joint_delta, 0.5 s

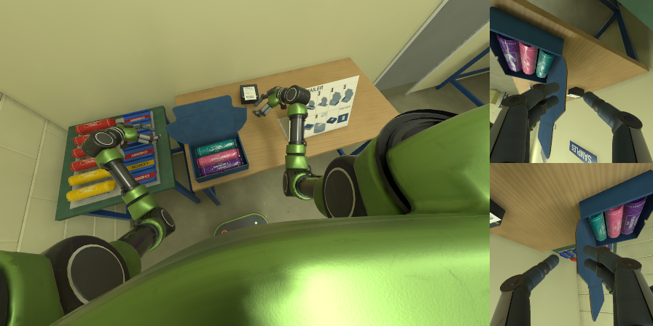R joints 19 14 101 33 -67 -160, 636 -251 245, 27 65 -71, -93 37 0, 36, tips 0 -27 146, 12 26 147, -12 26 147. L joints 20 15 100 34 -68 -160, 638 256 244, 26 -66 -71, 93 37 -1, 36, tips 0 27 146, 12 -26 147, -12 -26 147. Torso joints 710. Base. Camera 92 -18 892, 39 -12 -91, -30 -95 0

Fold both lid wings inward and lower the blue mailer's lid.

R475491501482514519495t500505498i500497499m500497499 L475488505483518517495t500495499i500503499m500504499 B500500500
